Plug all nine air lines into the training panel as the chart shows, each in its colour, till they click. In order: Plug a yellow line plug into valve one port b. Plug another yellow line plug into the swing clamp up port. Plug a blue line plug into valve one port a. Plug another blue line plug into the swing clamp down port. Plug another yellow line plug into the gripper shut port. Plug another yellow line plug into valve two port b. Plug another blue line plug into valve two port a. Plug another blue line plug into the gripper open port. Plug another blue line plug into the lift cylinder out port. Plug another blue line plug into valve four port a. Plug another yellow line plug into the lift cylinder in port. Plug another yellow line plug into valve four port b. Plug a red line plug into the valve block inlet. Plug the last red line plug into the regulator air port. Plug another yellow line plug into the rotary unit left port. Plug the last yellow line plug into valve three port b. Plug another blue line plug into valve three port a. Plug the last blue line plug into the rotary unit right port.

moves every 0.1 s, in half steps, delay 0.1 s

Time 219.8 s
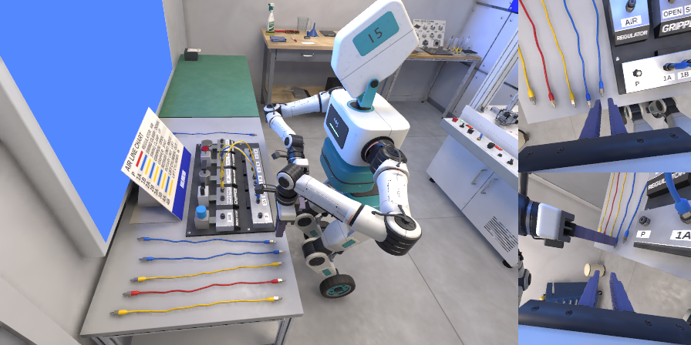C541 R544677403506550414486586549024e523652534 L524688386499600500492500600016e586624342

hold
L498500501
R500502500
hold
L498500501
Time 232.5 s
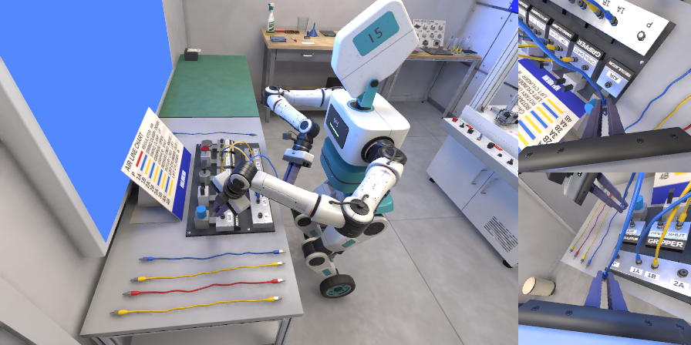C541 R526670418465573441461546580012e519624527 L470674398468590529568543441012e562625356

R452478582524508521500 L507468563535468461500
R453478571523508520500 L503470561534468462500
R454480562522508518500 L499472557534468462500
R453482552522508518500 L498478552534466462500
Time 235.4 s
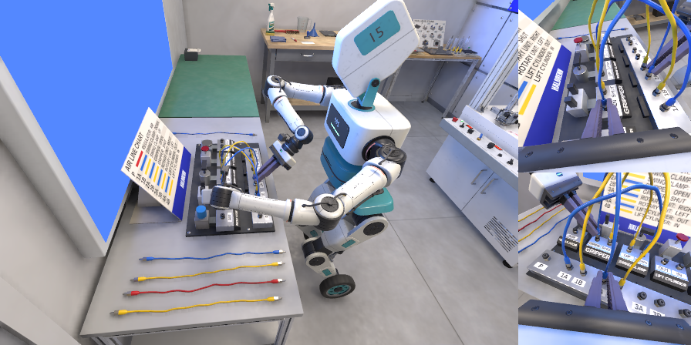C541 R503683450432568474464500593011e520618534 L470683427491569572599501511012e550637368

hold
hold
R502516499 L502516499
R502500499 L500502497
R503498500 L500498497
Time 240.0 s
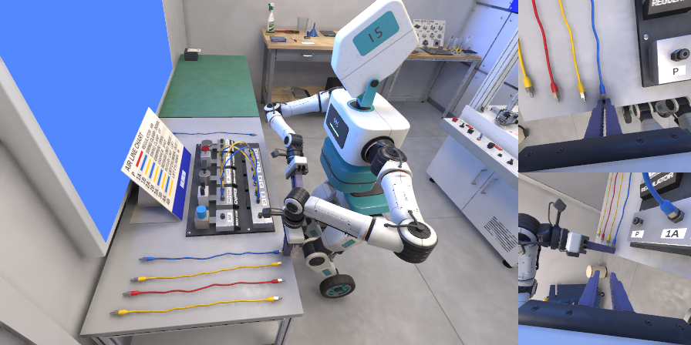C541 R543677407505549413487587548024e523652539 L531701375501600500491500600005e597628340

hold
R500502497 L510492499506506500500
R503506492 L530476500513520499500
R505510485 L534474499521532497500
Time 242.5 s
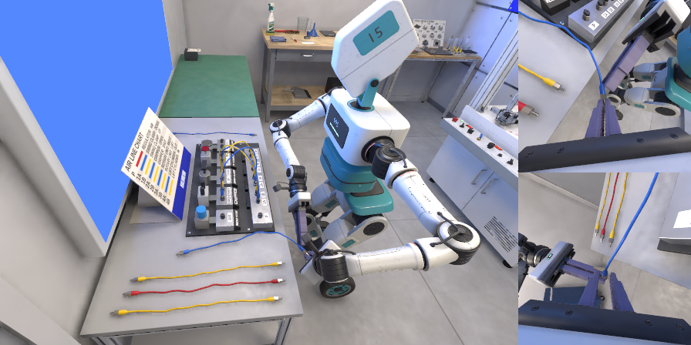C541 R545694376506549413487587548024e531660510 L550699372500579561567455559005e623628339

hold
R498500501
R499500498500500500476e497492500
hold
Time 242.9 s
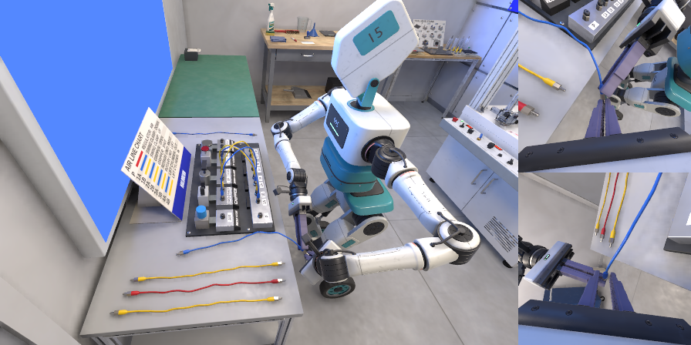C541 R545695374506549413487587548024e532660508 L550699372500579561567455559005e623628339

R500500500
hold
hold
hold
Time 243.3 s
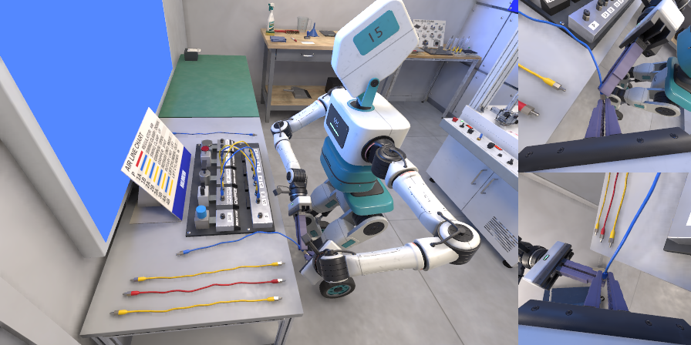C541 R545695374506549413487587548012e531659508 L550699372500579561567455559005e623628339

hold
hold
L500500500500500500514
hold
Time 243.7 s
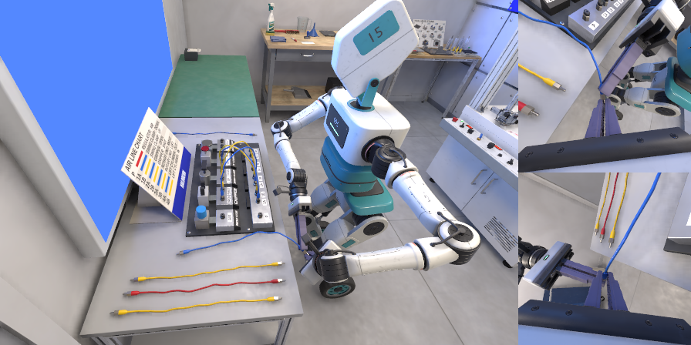C541 R545695374506549413487587548012e531659508 L550699372500579561567455559005e623628339

hold
hold
hold
hold
L491490489497508503505
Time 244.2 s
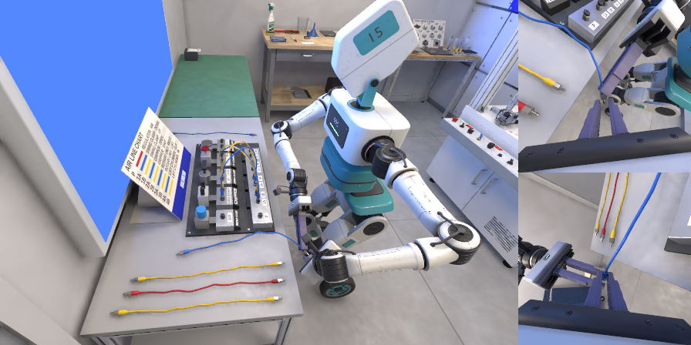C541 R545695374506549413487587548012e531659508 L550699372500579561567455559019e623628339

L473472473488522508500
L453464464479534516500
L443472468475542520500
L436480476472546522500
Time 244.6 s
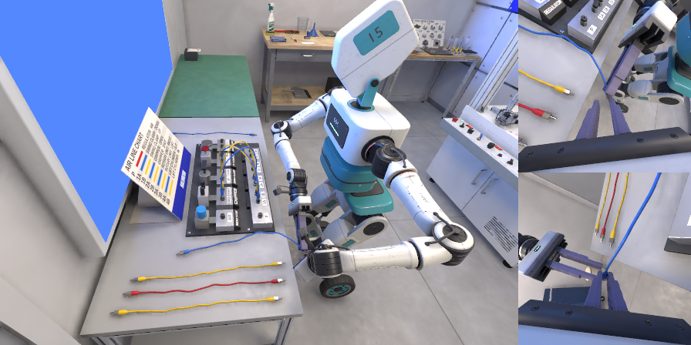C541 R545695374506549413487587548012e531659508 L545694367503584554578464551024e617628339

L432484480471548525500
L432486483473548524500
L430490487472548522500
L427490490471548525500
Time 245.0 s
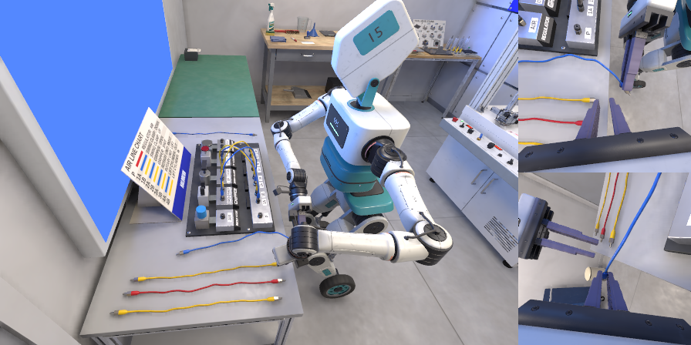C541 R545695374506549413487587548012e531659508 L530690362504594534596487525024e603628339

Re500502500 L425492494471546525500e454488508
L422492496471546525500
L419490499471548525500
L416490505473548524500
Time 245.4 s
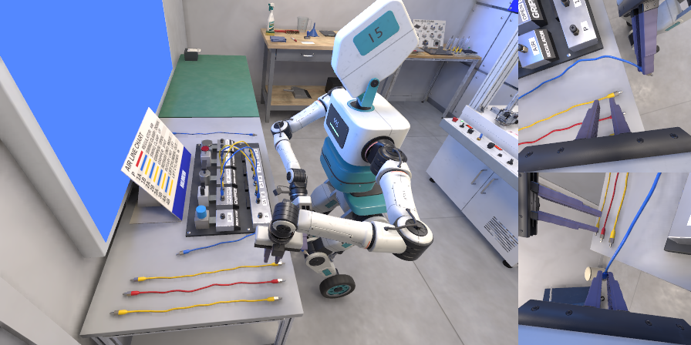C541 R545695374506549413487587548012e531659508 L514688361495599513599507489024e592626341

L412488509471546525500
L404488512473546527500
L398486518473546527500
L392484523471546525500
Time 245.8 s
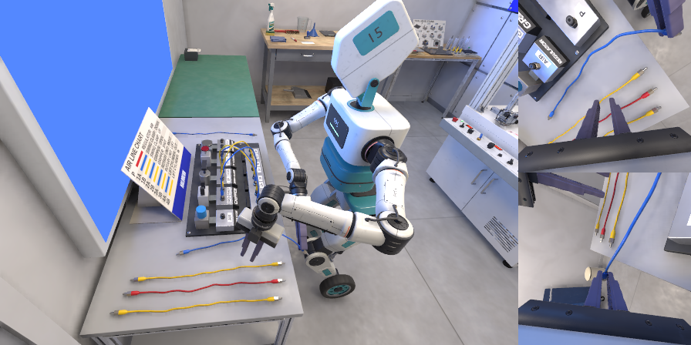C541 R545695374506549413487587548012e531659508 L497686362481598499588517456024e581625344

L385480527470546526500e447494528
L383480528470544529500e449494529
L385482527470544529500e456500528
L391488521470544526500e459508529
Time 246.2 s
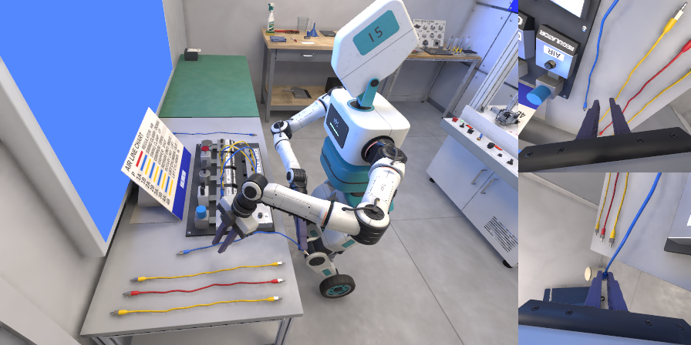C541 R545695374506549413487587548012e531659508 L473683367460591489564518425024e569625350

L398492515470544526500e466508525
L413502510471542525500
L433514503474536522500
L459520499482524516500
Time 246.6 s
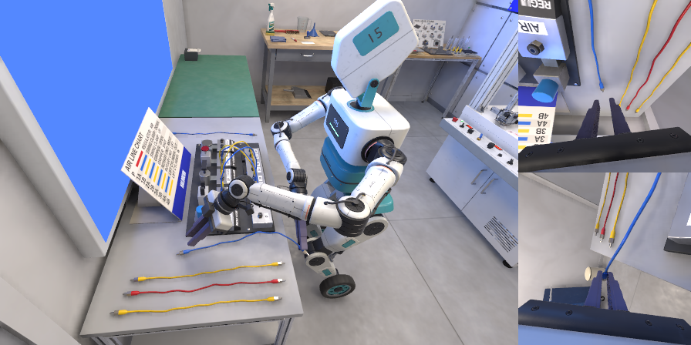C541 R545695374506549413487587548012e531660508 L450680371439578486532508406024e561626356

L483512499492512509500
L497504500
hold
hold
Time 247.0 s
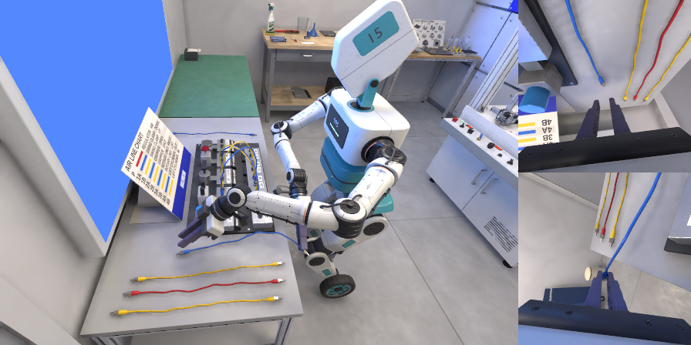C541 R545695374506549413487587548012e531659508 L442683372430571488516499401024e561629356

L500534500500502500500
L500566503500506500500
L498578501
L500566500
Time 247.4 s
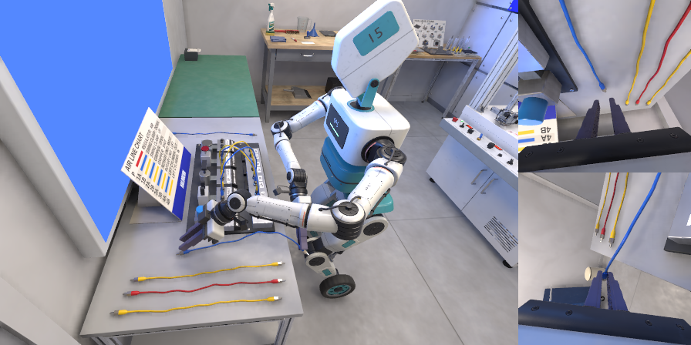C541 R545695374506549413487587548012e531659508 L442690372430571490514500401024e560632357

L501540502
hold
hold
L502502499502500499493
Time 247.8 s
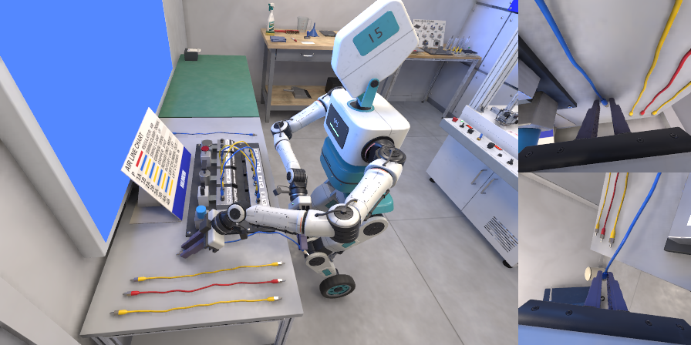C541 R545695374506549413487587548012e531659508 L442699372430570490514500401024e560636358

hold
hold
L500502503500500500493
hold
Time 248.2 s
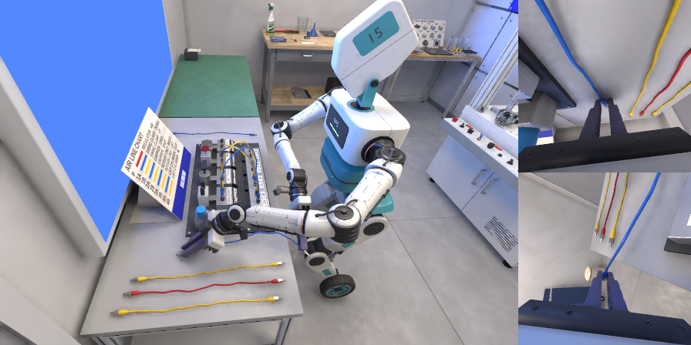C541 R545695374506549413487587548012e531659508 L442699372430571491514500401017e560635357

L498502501500500500496
L500502500
L500502500500502500496
hold
hold
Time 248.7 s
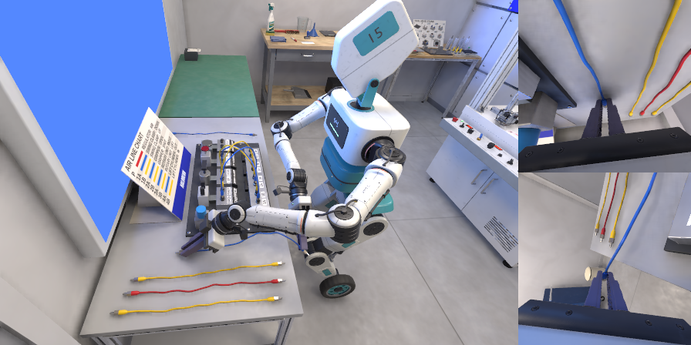C541 R545695374506549413487587548012e531660508 L442699372430570491513500401012e560636357

R499468508501496507500 L509462508506494498500
R499438523503490516500e472446514 L519422518513486494500
R499436554508482527500e459422536 L523396535525474492500
R497454585513474539500e457414557 L526396554535464488500
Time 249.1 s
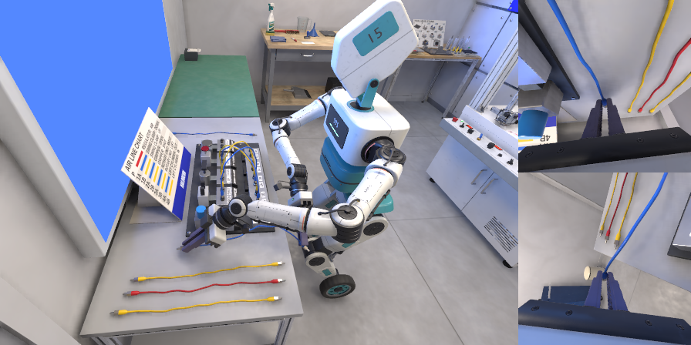C541 R545688377506550413480586548012e528654509 L444691374431572491518504402012e561632356

R493468604516468545500e460412575 L528398568539458487500
R492474611516466545500e470410577 L529400576541456486500
R487480615517468544500e479414585 L529404581541456486500
R483484617517470541500 L527406583540458488500
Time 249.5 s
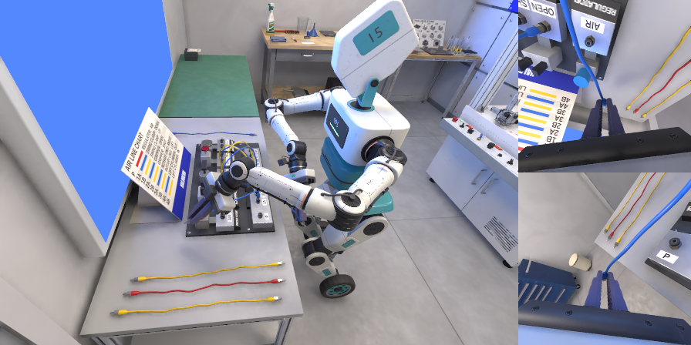C541 R543679397506560420445569547012e520636524 L450669387441580493547527416012e558622359

R478488618517472538500 L528412587540458488500
R474488619516474536500e508436594 L530416588539458487500
R467488620515476532500e518442599 L528420592538458488500
R461490619515478529500 L529424597537460491500
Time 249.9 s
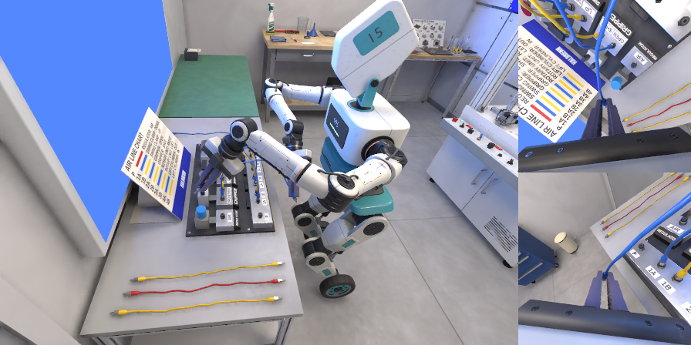C541 R539676420502569427421546541012e520621544 L456652403449586500570542442012e552613367

R456492616514480525500 L532432600537460491500
R449492614511482522500 L532438603539460490500
R439490610510484518500 L533448607537462491500
R431488603508484515500 L536460610536462492500
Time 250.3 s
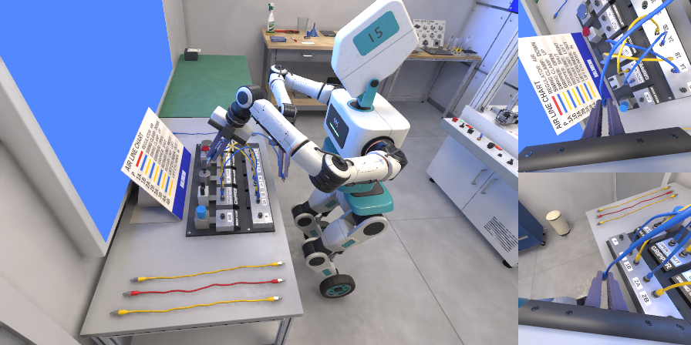C541 R529674448497576435407522530012e527616567 L463635428454588511587547485012e547606377

R420488597505486512500 L538472610536462492500
R414488589504488507500e540514558 L541486613537464491500e491488526
R406484578501490504500 L544502613537466494500
R402482567498490504500 L547518611536468495500
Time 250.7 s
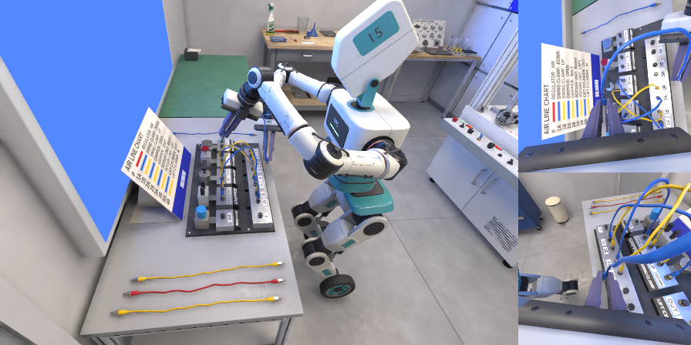C541 R515671467496578437403513521012e536619584 L471628449455587520589542518012e544602384

R402482555497488503500 L549536607534470494500
R401480542495488504500 L549548601534472494500
R405482531495486504500 L549562592534472494500
R409482524494484505500 L551572585532474494500
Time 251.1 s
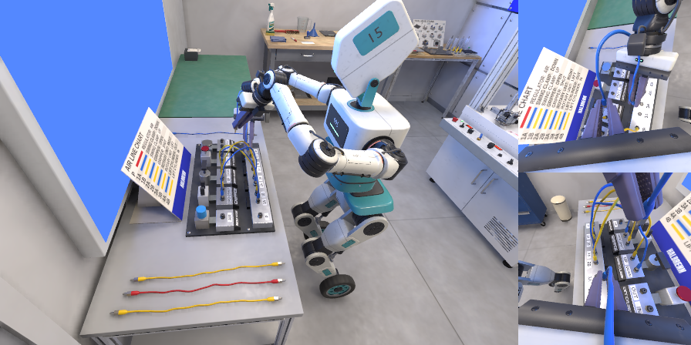C541 R491666482501576435401511511012e536622585 L482635476452581532581528551012e541605388

R413486516491484508500 L550582578530476495500
R419492510492484509500 L548590570530476495500
R430506505493482514500 L544598560530476495500
R446522502495484515500 L537600545526480496500
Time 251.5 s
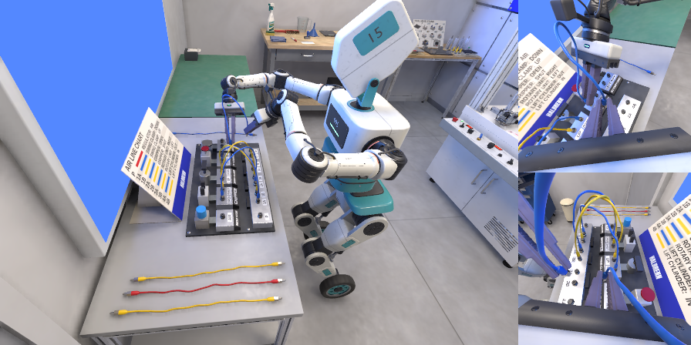C541 R472663486507572431400507498012e529625574 L493653493447575541570511571012e538615392

R469544501498490510500 L522590526516488497500
R487556501e500518494 L508572509
R497540500 L501540502
hold
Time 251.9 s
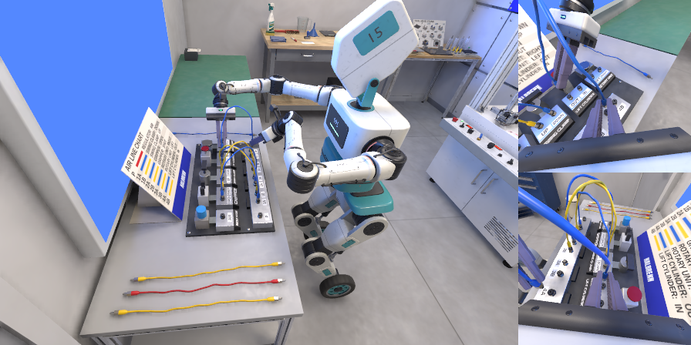C541 R465670486508571430401500489012e526629568 L498670499445571544563500578012e536628395

R501502502 L500502497
L499500498
R500500500
hold
